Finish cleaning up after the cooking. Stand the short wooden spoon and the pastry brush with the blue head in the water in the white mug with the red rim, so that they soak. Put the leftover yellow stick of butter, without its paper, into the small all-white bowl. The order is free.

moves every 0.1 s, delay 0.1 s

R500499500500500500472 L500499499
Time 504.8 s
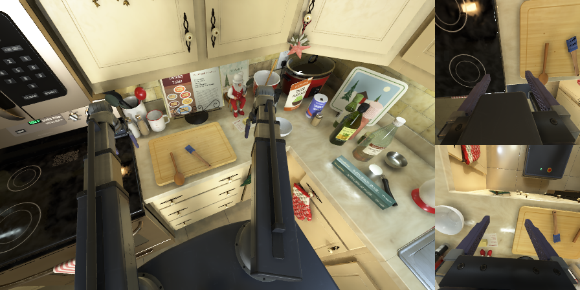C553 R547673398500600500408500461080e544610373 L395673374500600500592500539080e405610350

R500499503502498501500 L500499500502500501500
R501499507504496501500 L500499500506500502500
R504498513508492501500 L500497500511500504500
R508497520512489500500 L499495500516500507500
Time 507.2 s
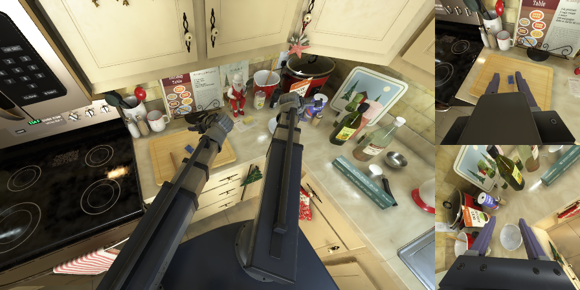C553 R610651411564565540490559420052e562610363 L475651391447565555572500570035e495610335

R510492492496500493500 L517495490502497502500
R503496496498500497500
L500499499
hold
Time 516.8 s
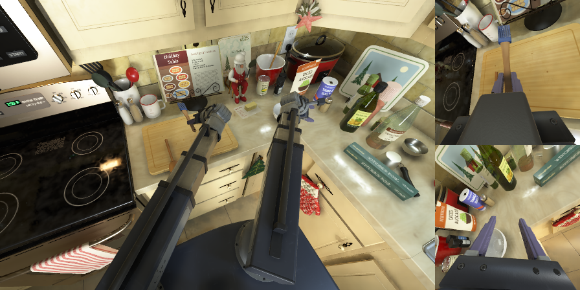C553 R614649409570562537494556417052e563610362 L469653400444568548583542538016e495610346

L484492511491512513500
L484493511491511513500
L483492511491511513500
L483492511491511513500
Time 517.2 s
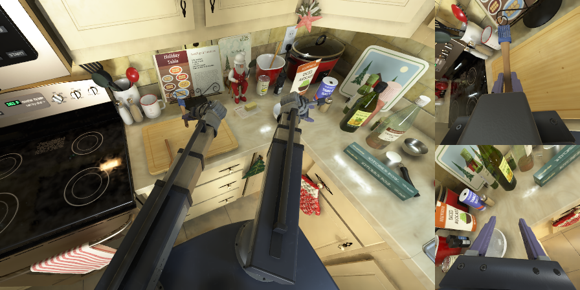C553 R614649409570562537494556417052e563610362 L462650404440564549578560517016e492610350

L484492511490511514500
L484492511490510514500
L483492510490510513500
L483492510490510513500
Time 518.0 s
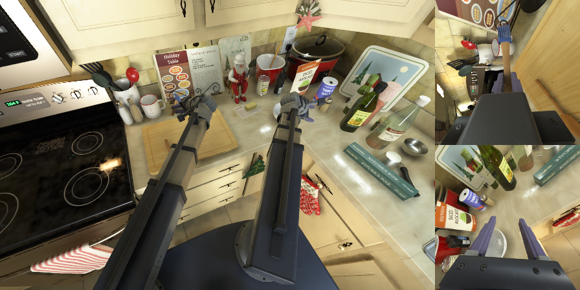C553 R614649409570562537494556417052e563610362 L449645414432555549549583475016e485610358

L483491509489509513500
L483492509489508513500
L483492508488508513500
L483492508488508513500
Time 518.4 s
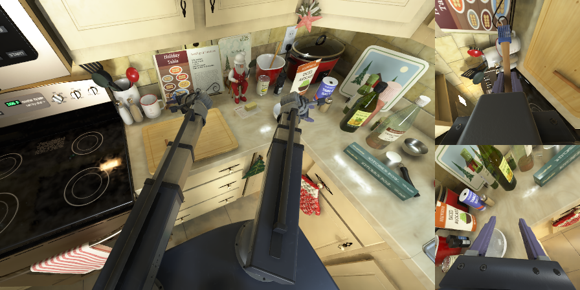C553 R614649409570562537494556417052e563610362 L442642418429550549529585456016e482610362

L482491508488508514500
L482491508488508514500
L483491508488507513500
L483492509488507513500
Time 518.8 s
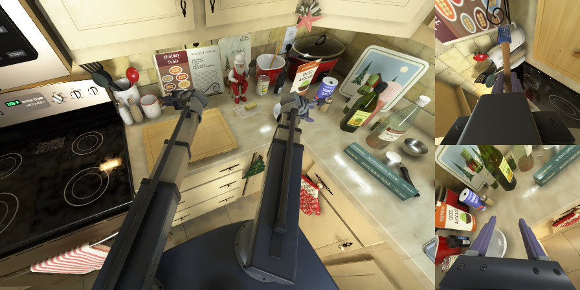C553 R614649409570562537494556417052e563610362 L436639421425545549507578438016e478610365

L483492509487507513500
L483492510487507513500
L484492511487506513500
L484492513487506512500
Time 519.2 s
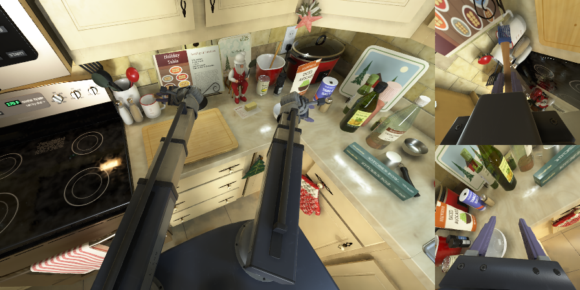C553 R614649409570562537494556417052e563610362 L429636425422541548488565425016e474610370

L484493514487506512500
L485493516487506512500
L485493518486505512500
L486494519486505511500
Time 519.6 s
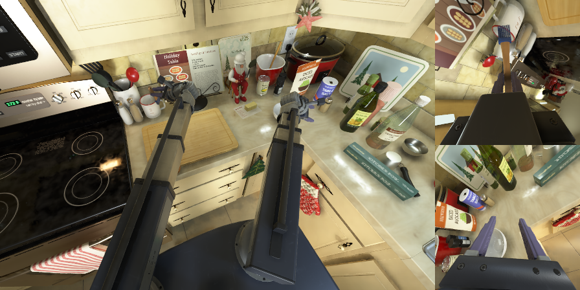C553 R614649409570562537494556417052e563610362 L423634432420537547471545416016e470610376

L485495521486505511500
L486495524486505510500
L487496527486505510500
L488497530487505509500
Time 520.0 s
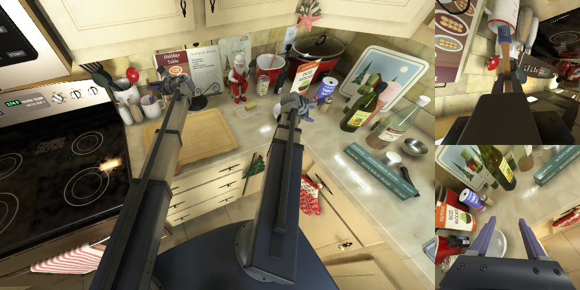C553 R614649409570562537494556417052e563610362 L417632441418534545460522411016e467610387

L488497530488504508500
L490498527490503506500
L493499520493502505500
L497499510497501502500
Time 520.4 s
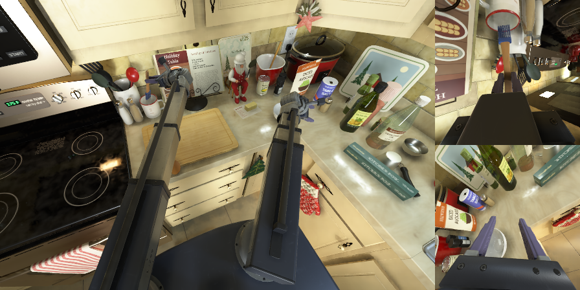C553 R614649409570562537494556417052e563610362 L413631453416533544454502411016e464610400

L499498502499501501500
hold
L499499498
L497502500500500499500
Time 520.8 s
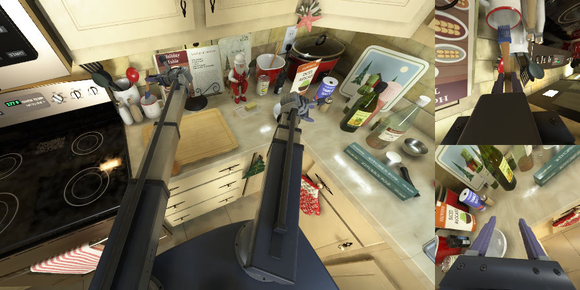C553 R614649409570562537494556417052e563610362 L413631455417533544453500412016e463610402

L492509503498500496500
L485517507496500492500
L477527511494499488500
L473534513492500484500
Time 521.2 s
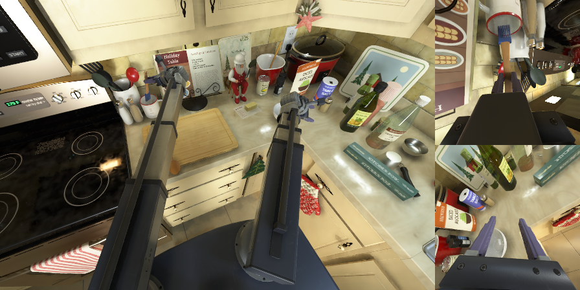C553 R614649409570562537494556417052e563610362 L410635456419539543453500411016e459610405

L472536514491500483500
L473534514491500483500
L476529512492500484500
L478525510493500486500
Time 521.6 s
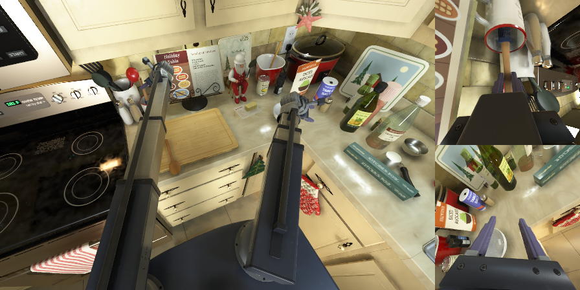C553 R614649409570562537494556417052e563610362 L397651463432564535454500411016e444610415

L483519507494500489500
L488513504496500492516
L493506501
L498501500500500499500
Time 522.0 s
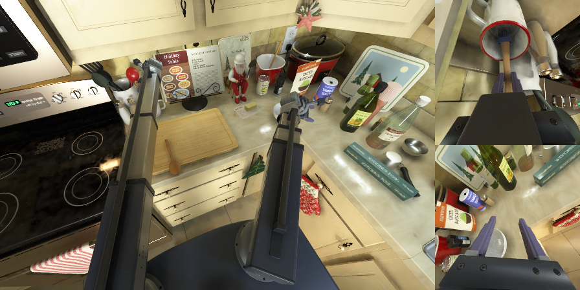C553 R614649409570562537494556417052e563610362 L391658466442575530454500411016e431610422

L500500499
L500499499500500500500
R500498499 L500499499
hold
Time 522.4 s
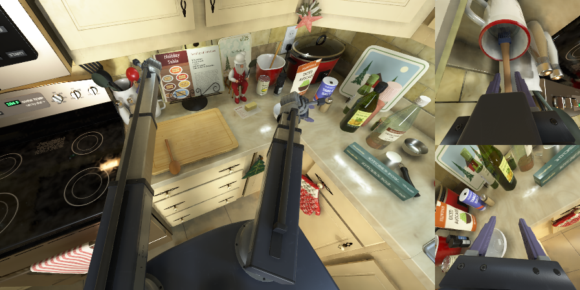C553 R614649409570562537494556417052e563610362 L391658466442576530454500411032e430610422

hold
hold
hold
hold
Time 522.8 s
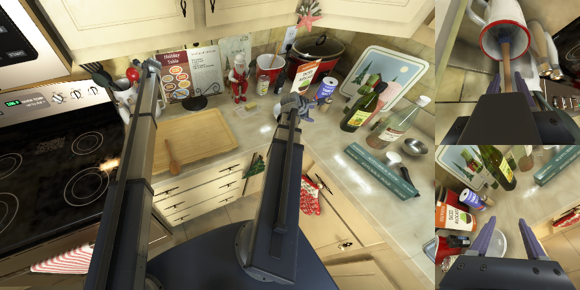C553 R614649409570562537495556417052e563610362 L391658466442576530454500411032e430610422

L500499498
hold
L500499499
hold
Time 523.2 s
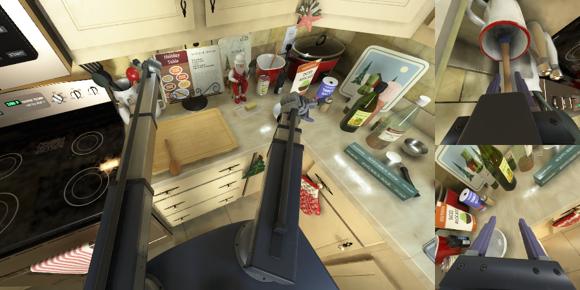C553 R614649409570562537495556417052e563610362 L391658466442576530454500411032e430610422

hold
R495498508498498498500 L508496493503499501500
R489497519496496497500 L518493485507499501500
R482496532494494495500 L528489475511498502500
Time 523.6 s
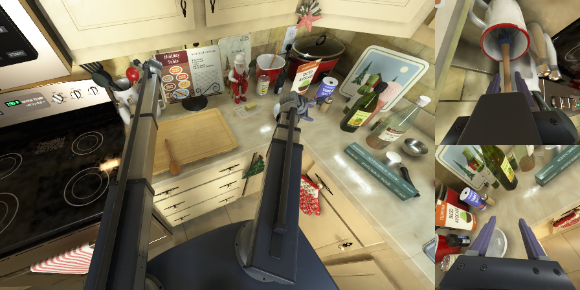C553 R614649410570561537496555416052e562610363 L392658465442575531454501411032e432610421

R477496540492492494500 L531486467514496502500
R472496545491491493500 L528485460517495500500
R469495544491491493500 L516485455518493499500
R466495543491491493500 L503486452517491498500
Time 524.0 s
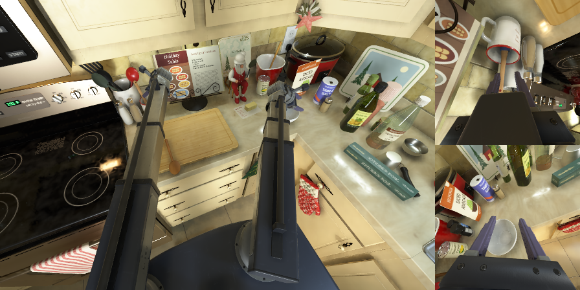C553 R603648428571560538511544411052e555610377 L405652451439567543460520411032e443610402

R465495541491491493500 L494487451517490497500
R464495539491491493500 L490488451517490496500
R461496539491491493500 L490488450517491495500
R460496537491491493500 L491488451517491495500
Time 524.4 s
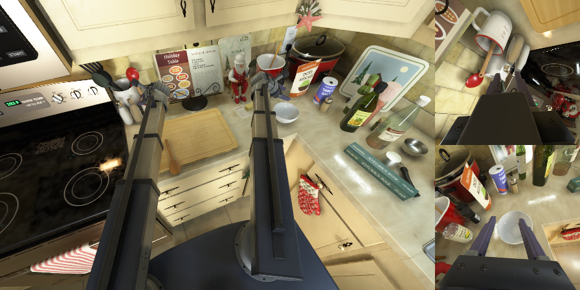C553 R589646445572557539526530408052e543610394 L404647431436559549474543414032e445610378

R458496536491492493500 L492488451517491495500
R458495533491492493500 L492488451517491495500
R456496532492492493500 L493488451517492494500
R456496530492492494500 L494488451517492494500
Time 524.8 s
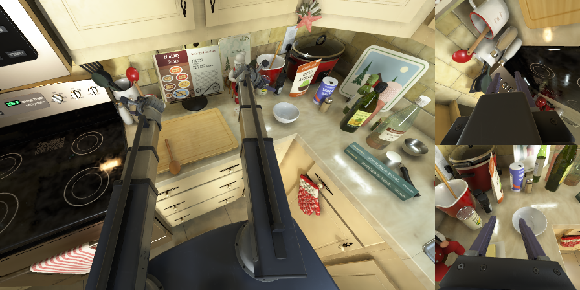C553 R572645460573555540539514409052e529610408 L400642410434551554488565425032e444610354

R457496527492493494500 L495488454516493494500
R466496520494494495500 L497490463513495495500
R475497514496496497500 L498492474509496497500
R488498506498498498500 L499495486
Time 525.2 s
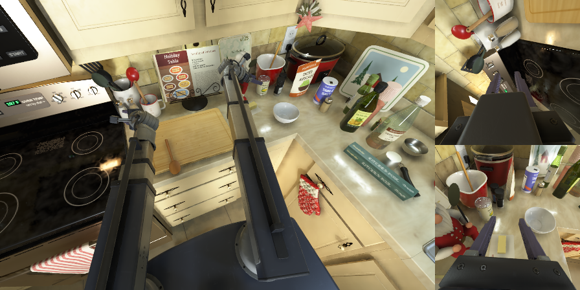C553 R556644470574553541548502412052e514610419 L399638394433545559500580439032e444610333

R496499502
R500499500500500500500 L500499499500500500500
hold
R500499499
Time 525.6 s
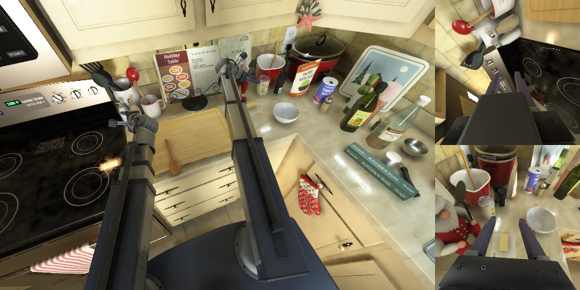C553 R554644472574553541549500413052e511610421 L399638391432544559501581441032e444610330

hold
hold
R501499498
hold
